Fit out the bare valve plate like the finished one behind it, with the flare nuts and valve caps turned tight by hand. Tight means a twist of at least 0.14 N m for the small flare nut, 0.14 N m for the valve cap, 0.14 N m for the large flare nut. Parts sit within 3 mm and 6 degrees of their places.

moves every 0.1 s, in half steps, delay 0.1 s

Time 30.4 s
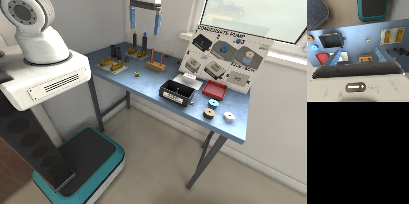C540 R492543409501600500418501557110e419430389

hold
R500504500
R500516500e500516500
R500532500e500534500
R500548500e503546501
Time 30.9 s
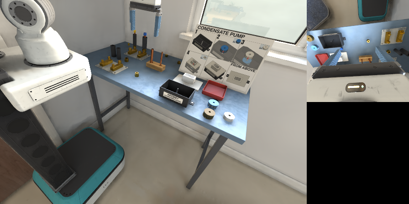C540 R492546409501600500418501557110e419433389

R500552500e505546502
R500552500e505544502
R500544500e500542500
R500542500e500542500
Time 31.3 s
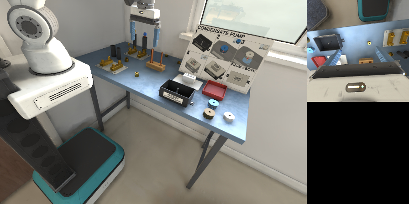C540 R492557409501600500418501557110e420443389

R500538500e497542499
R500542500e500542500
R500540500e497542499
R500534500e495542498
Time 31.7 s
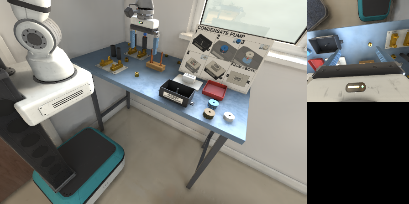C540 R492565409501600500418501557110e420451389

R500518500e492532498
hold
hold
hold
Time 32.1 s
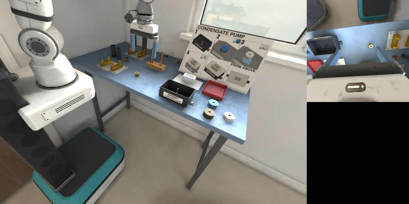C540 R492567409501600500418501557110e419455389

hold
R502502503500500500491
R507502521500498500500
R516502544500496500481
R526502570500496500500
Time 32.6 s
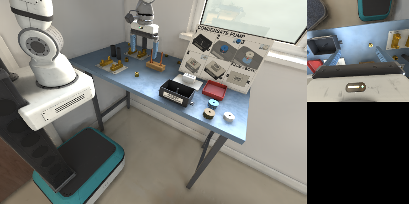C540 R493568412501600500417501556101e421456390

R534502589500494500485
R535504595500494500500
R532504594500494500490
R531504593502494499500
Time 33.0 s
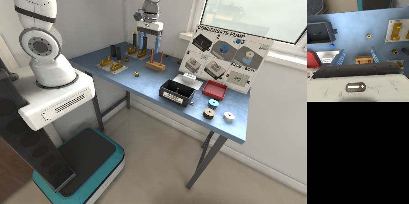C540 R500568430501600499415501553077e430459398

R534506593502492499490
R537506594502492499500
R537506594500492500490
R538504593501494502500
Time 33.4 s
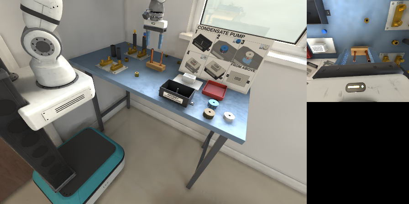C540 R507569449501600500412501548058e439465408

R539504590503494501490
R536506590502494499500
R532506590502494499500
R533504592502494499500
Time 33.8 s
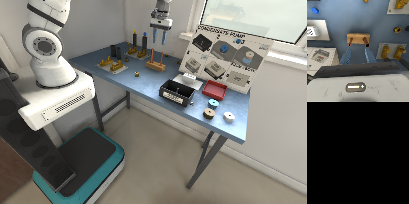C540 R514570468501600500410501544044e448473419

R535502591502492499500
R536502588500494500500
R530504582500494500500
R525504564
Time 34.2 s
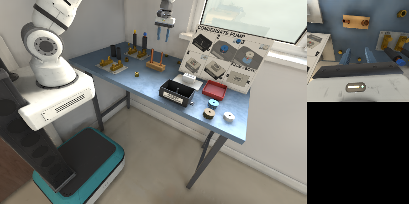C540 R521571486500600500408500540044e455484431

R517500543502496499500
R509498520
hold
hold
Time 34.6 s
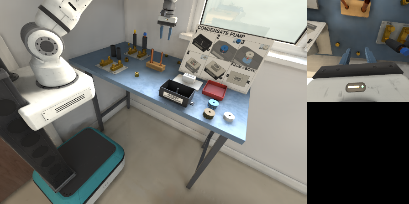C540 R525571494501600500407500538044e457488434

hold
R500500500
R504506507500498500500
R510516522500494500500
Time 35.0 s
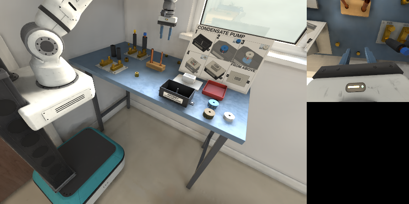C540 R525572494501600500407500538044e458489434

R515528540500488500503
R520536553500484500500
R522542559500482500500
R525544561500480500496
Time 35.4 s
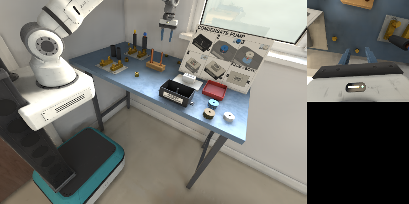C540 R529580506500600500404500526047e462501442

R525548557500482500495
R522558547502484499500
R518566536502490499500
R512566525
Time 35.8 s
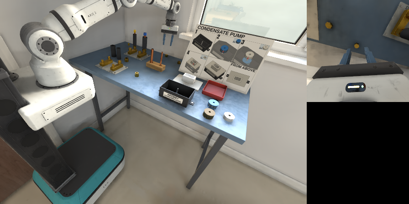C540 R533592515500600500401500517042e468519449

R509558516
R505542509
R505524504
hold
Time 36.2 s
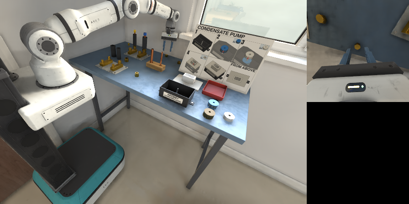C540 R534599516500600501401500517042e469527452

hold
R499500498
hold
hold
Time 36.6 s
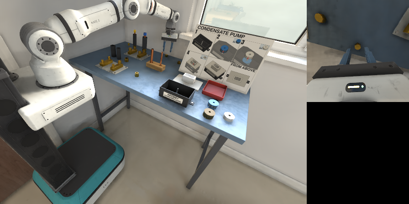C540 R534600516501600501401500517042e469527451

R500504500500498500497
R499512498500498500493
R501524497
R502530499500500500491
R503534501
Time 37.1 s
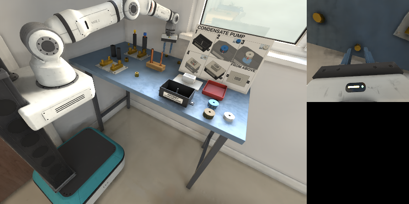C540 R534603516500600501401500516032e470529452

R504530503
R501522502
R500514500
hold
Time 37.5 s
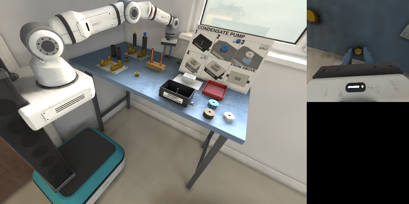C540 R535609517500600501401500516032e470532452

hold
hold
R500500500500500500467
hold
hold
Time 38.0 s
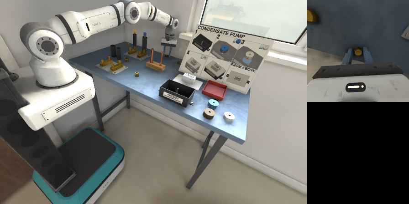C540 R535609516500600501401500516028e470532452

hold
hold
hold
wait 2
R499476498
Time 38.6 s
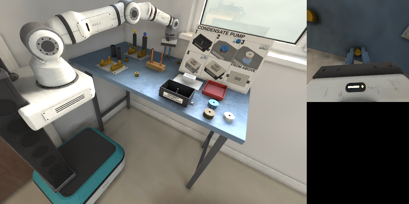C540 R535609516500600501401500516021e470532452

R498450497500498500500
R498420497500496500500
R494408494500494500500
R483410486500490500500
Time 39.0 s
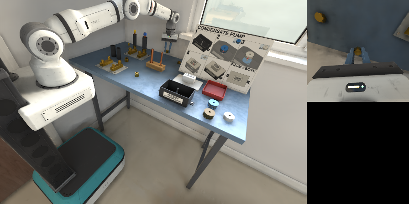C540 R535596516501600501401500514021e469525451

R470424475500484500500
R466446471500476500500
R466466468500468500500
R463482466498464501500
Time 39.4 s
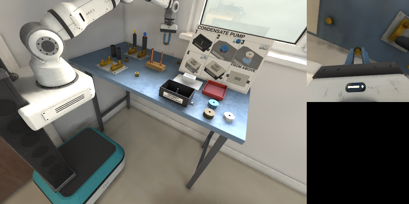C540 R528584510501600501400501497021e464507446

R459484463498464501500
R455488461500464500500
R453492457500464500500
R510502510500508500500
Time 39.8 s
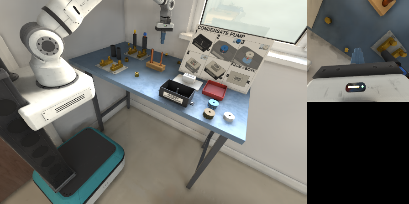C540 R519582502500600501404501472000e457493440

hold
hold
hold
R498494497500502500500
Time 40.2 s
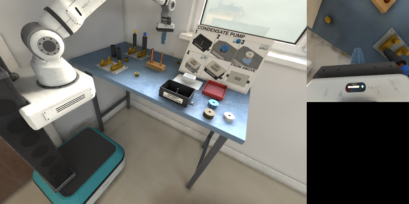C540 R523582506501600501402501481000e460498443

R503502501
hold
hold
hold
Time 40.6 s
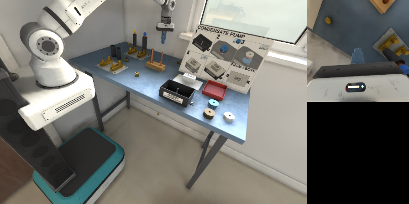C540 R523582506500600501402500482000e460499443

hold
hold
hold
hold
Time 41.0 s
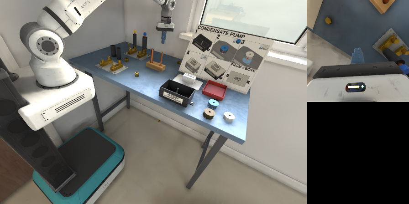C540 R523582506500600501402500482000e460499443

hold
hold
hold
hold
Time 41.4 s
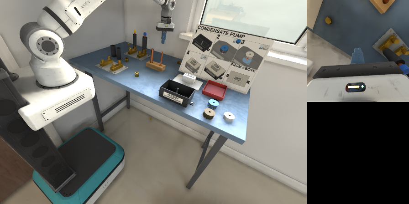C540 R523582506500600501402500482000e460499443

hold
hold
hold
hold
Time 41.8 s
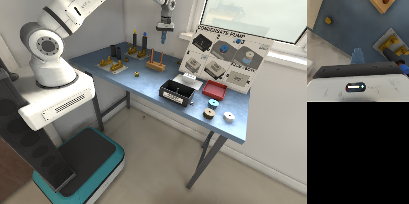C540 R523582506500600501402500482000e460499443

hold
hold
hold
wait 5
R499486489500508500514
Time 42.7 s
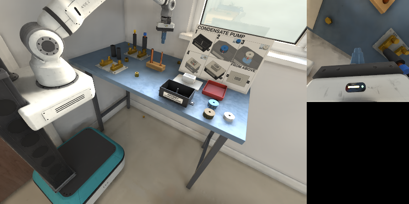C540 R523582506500600501402500482000e460499443

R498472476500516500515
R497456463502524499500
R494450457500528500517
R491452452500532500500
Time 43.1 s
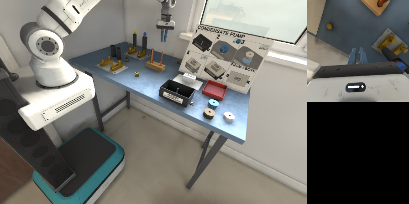C540 R522575499501600501400501497023e458491438

R490460450500532500507
R489472451500532500500
R488482454498532501508
R486494455498532501500
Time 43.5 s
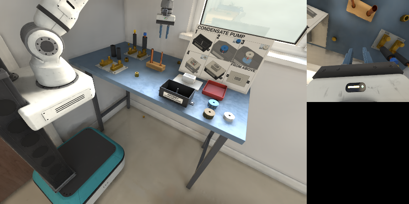C540 R521569491501600501402501517034e454483431

R485498453500532500504
R485498453500532500500
R485496453500532500500
R485496453500530500500
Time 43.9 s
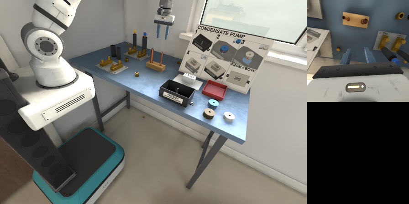C540 R518568482501600501408501539042e450477425

R487496457500528500500
R489496467498520501500
R493498479498514501500
R497500490
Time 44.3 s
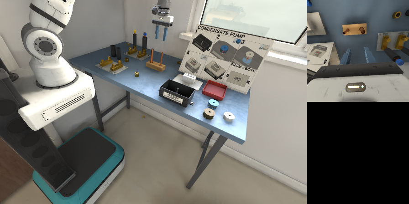C540 R515568474501600500417501556042e447473420

hold
R500500500500500500500
hold
R500500500500502500500
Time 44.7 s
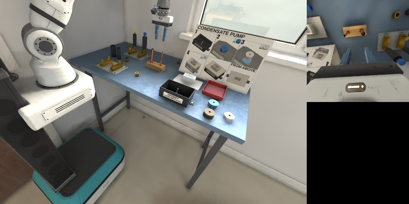C540 R515568473501600500418501557042e447473420

R506500503502508499500
R512504509501518497500
R519504513501526497500
R520506516503532496500
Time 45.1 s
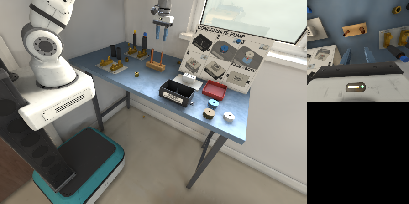C540 R518568475502600500426501568042e449474421

R523506517503536496500
R523506517502536495500
R522508520502536495500
R522506520504536495500
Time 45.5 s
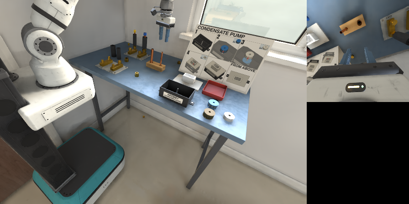C540 R522570478506600501444503583042e451477424

R522506520504536495500
R523508517503534496500
R521508518502534495500
R521508518502536495500
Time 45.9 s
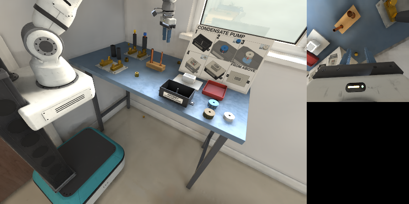C540 R527571482509600501466502594042e454480426

R524504519502536495500
R523506517503536496500
R525510516503536496500
R524512514503536496500
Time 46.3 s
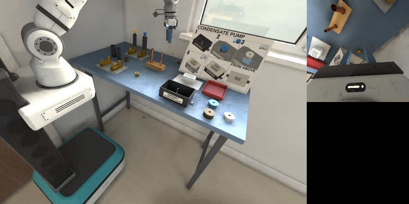C540 R532573486512599499492502600042e457485430

R527514512502534495500
R531514510502534495500
R538518511501536497500
R543524511502536499500
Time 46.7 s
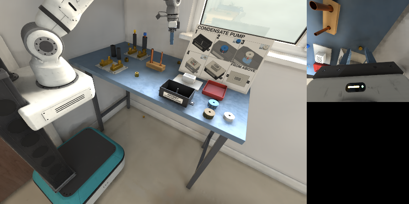C540 R539576488514599497517501599042e461491433

R546532509502536499500
R545534507500536500500
R541536504500536500500
R538538502500534500500
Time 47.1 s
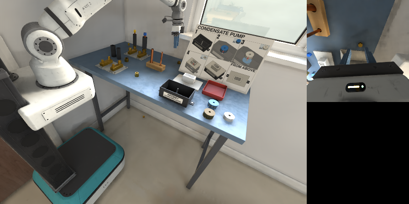C540 R548583489513599494542501591042e469503437

R533546498502522499500
R529554495
R520550495
R512534498499500498500
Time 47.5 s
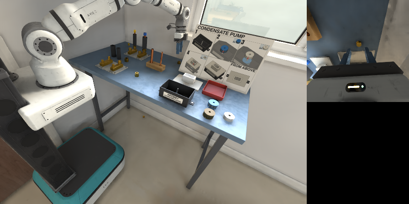C540 R554593489512599493551500586042e474513438

R506516499
hold
hold
hold
hold
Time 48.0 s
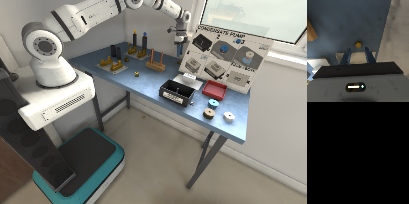C540 R555595489513599492551500586042e474514439

R500508500500498500497
R502516499500496500495
R503528498500494500505
R505532497500494500497
R505534497500494500500
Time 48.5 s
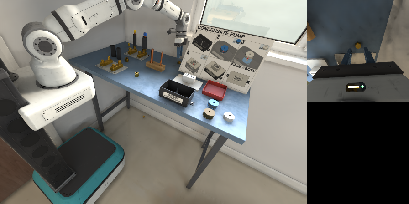C540 R556599488513599493548500588037e475517439

R506532499500494500496
R504530500500494500500
R503530498
R502522499
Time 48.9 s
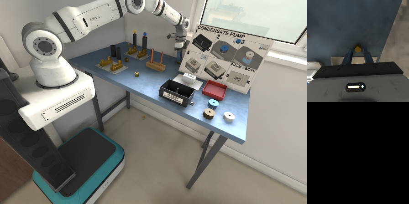C540 R557607488513599493544500590033e477520439

R502514499
hold
R500502500
hold
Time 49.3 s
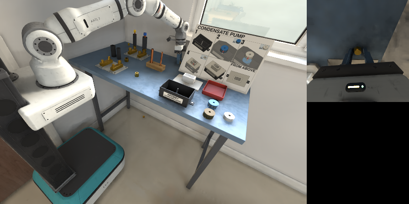C540 R557609488513599493545500590033e477521439

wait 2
R500500500
hold
R500502500
R500504500
R499504498
R501502497
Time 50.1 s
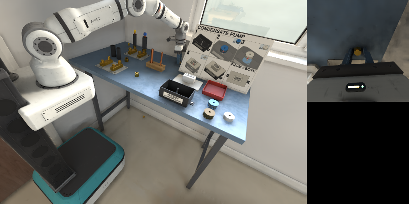C540 R557609488513599493545500590033e477522440

R502502499
hold
R500502500
R500500500
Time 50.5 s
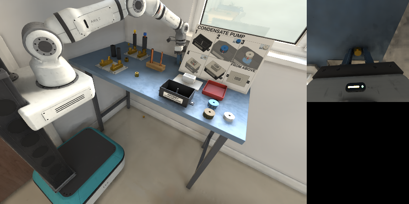C540 R557610488513599493545500590033e477522440

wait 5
R500500500500500500497
hold
R500498500500500500497
hold
R500498500500500500497
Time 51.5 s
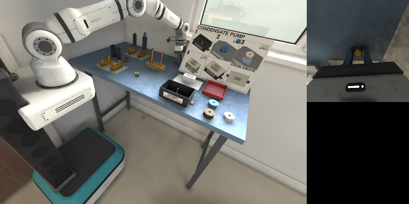C540 R557610488513599493545500590028e477522440

hold
R499500498500500500497
hold
R500500500500500500497
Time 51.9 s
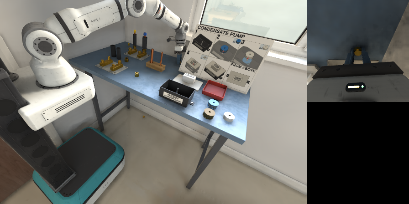C540 R557609488513599493544500590022e477522439

hold
R500500500
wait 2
R500496500
R500492500
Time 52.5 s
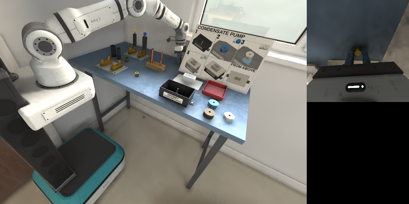C540 R557609488513599493544500590021e477522440

R498486501500500500497
R497482502
R497482502
R497482502
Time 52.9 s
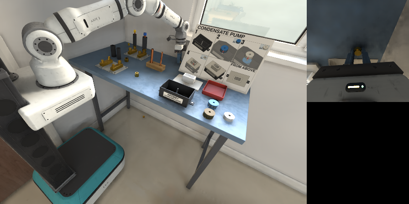C540 R557606488513599493544500590021e477520439

R497486502
R498490501
hold
hold
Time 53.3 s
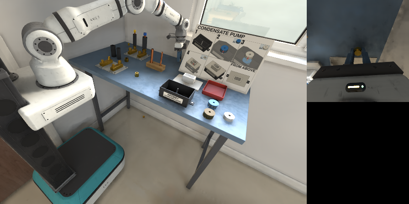C540 R556604489513599493544501590021e476519439

hold
R491482500
R485462502
R477442504
